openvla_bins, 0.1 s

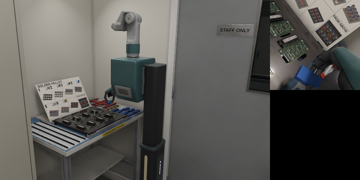R -207 93 1872, -2 97 26, -98 -7 21, 24, tips 15 26 124, 23 66 125, 6 65 126, -10 41 57, -22 42 51. Base. Camera 669, 2 -97 -26

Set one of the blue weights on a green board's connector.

115 130 114 129 113 124 26 127 128 128 128 128 128 128 128 128 128 129 127 128 128 128 128 128 128
